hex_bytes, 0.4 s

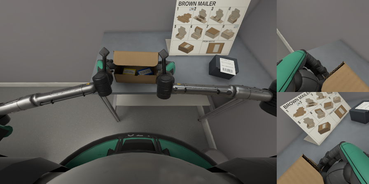R 100 389 387, -41 50 76, 90 9 43, 0, tips 16 39 124, 21 54 125, 4 53 124, -13 49 121, -27 51 109. L -123 391 397, 45 51 73, 88 -8 -48, 0, tips 16 -38 124, 22 -54 126, 4 -53 125, -12 -48 122, -27 -50 109. Base. Head 0 57. Camera 515, 0 87 50, 100 0 0

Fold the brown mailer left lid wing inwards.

800800800800800800F257DD6E385E8078AE8427F68608208008268007FD81E800800800800800800800FFF7F57F27FB8008008008067E2810800800800800800800800800800800800
